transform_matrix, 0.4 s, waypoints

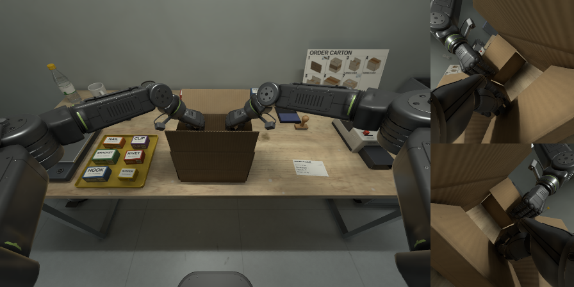R 574 -68 1031, 15 0 -99, 0 100 0, 0, tips 13 41 103, 19 46 106, 3 38 104, -11 38 102, -23 40 92. L 571 69 1032, 16 0 -99, 0 100 0, 0, tips 12 -52 98, 18 -40 104, 4 -35 102, -10 -38 102, -23 -40 92. Base. Head 0 49. Camera 133 0 1482, 66 0 -75, 0 -100 0
right matrix: -0.988 0.001 0.154 0.574 0.001 1.000 -0.002 -0.068 -0.154 -0.002 -0.988 1.031; gripper: 0.000; thumb: 0.013 0.041 0.103; index: 0.019 0.046 0.106; middle: 0.003 0.038 0.104; ring: -0.011 0.038 0.102; little: -0.023 0.040 0.092
left matrix: -0.987 -0.002 0.158 0.571 -0.002 1.000 0.001 0.069 -0.158 0.001 -0.987 1.032; gripper: 0.000; thumb: 0.012 -0.052 0.098; index: 0.018 -0.040 0.104; middle: 0.004 -0.035 0.102; ring: -0.010 -0.038 0.102; little: -0.023 -0.040 0.092
base: 0.000 0.000 0.000
head: 0.000 0.849

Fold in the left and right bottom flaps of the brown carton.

right matrix: -0.988 0.009 0.153 0.575 0.001 0.999 -0.054 -0.075 -0.153 -0.053 -0.987 1.022; thumb: 0.014 0.043 0.101; index: 0.018 0.040 0.104; middle: 0.003 0.038 0.105
left matrix: -0.988 -0.011 0.157 0.572 -0.003 0.999 0.054 0.076 -0.157 0.053 -0.986 1.023; thumb: 0.013 -0.043 0.103; index: 0.018 -0.039 0.104; middle: 0.004 -0.038 0.104
head: -0.002 0.849
